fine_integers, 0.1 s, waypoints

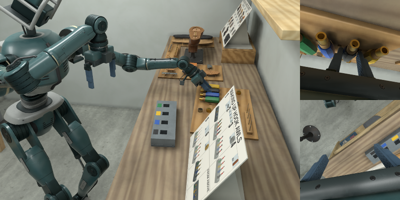R 416 2 1114, 0 0 -100, 0 100 0, 110. L 603 624 852, 65 26 -71, -38 93 0, 32. Base. Camera 1125 -706 1565, -50 72 -48, 83 56 -2
41646,229,111399,-18,-31413,-1,11000,60303,62436,85207,-4543,23220,1854,3226,0,0,0

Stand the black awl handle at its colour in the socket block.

41646,231,111402,-17,-31413,-1,11000,60206,62437,85294,-4435,23332,1865,1686,0,0,0
